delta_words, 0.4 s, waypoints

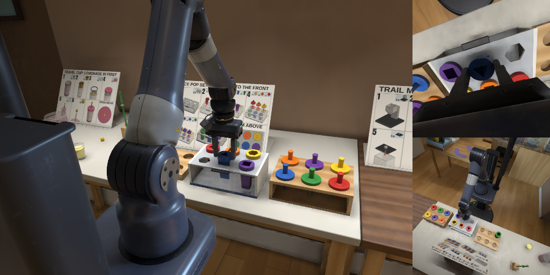R 33 471 845, 0 100 0, -91 0 42, 51. Base. Camera 596, -3 43 90, 100 6 0

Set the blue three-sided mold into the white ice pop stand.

R left 1 down 23 away 1 tipaway 0 close 12 B500500500
